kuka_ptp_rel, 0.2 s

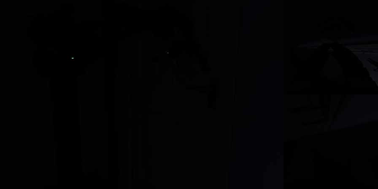R joints 100 37 -100 102 -124 77 -162, 685 -141 1095, 42 17 -89, 49 -87 6, 110. L joints -57 9 113 138 143 -102 74, 28 561 1135, 79 13 -60, 61 -32 73, 0. Camera 757 -1213 1241, -24 95 -21, 97 24 -1

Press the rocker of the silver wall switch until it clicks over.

R: PTP_REL {A1 0.02, A2 0.06, A3 0.00, A4 0.07, A5 0.00, A6 0.01, A7 -0.01}
L: PTP_REL {A1 -0.47, A2 -4.66, A3 0.26, A4 -0.88, A5 2.33, A6 -3.65, A7 -3.59}
L: GRIP(40.0)
